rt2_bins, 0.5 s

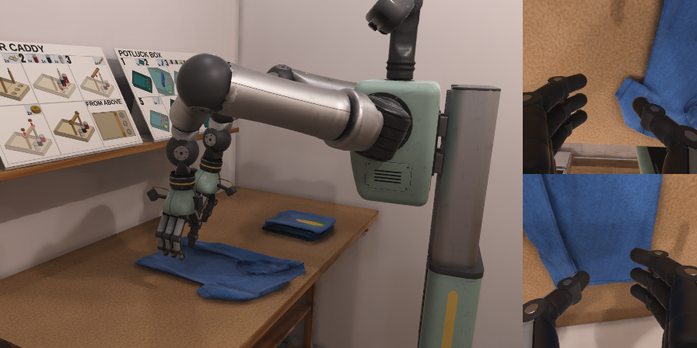R 551 66 940, 21 3 -98, 14 99 6, 44, tips 0 -31 145, 23 30 147, 0 30 147, -23 30 147. L 499 247 933, 0 -1 -100, -14 -99 1, 50, tips 0 34 145, 23 -33 147, 0 -33 147, -23 -33 147. Base. Camera -33 1195 1363, 33 -92 -22, -94 -34 4

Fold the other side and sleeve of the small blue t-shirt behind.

0 128 127 128 128 128 128 165 128 128 128 128 128 128 128 128 128 128 128 128 128 127 128 128 128 128 154 128 128 128 128 128 128 128 128 128 128 128 128 131 161 128
